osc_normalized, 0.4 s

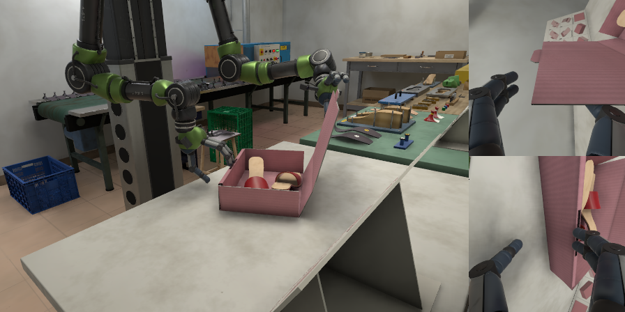R 364 -146 857, 59 23 -78, 72 29 63, 79, tips 0 -48 146, 12 48 146, -12 48 146. L 630 71 1048, 57 -82 -4, -13 -4 -99, 90, tips 0 54 145, 12 -53 147, -12 -53 147. Base. Camera 924 -817 1213, -56 76 -34, 81 58 -4

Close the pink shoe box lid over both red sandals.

[-0.002, -0.001, 0.001, 0.000, 0.000, 0.000, 0.01, 0.000, 0.000, 0.000, 0.000, -0.007, 0.004, 0.000, -0.007, 0.004, -0.230, -0.071, 0.017, -0.009, -0.020, -0.197, -0.43, 0.000, 0.000, 0.000, 0.000, 0.000, 0.000, 0.000, 0.000, 0.000, 0.000, 0.000, 0.000]
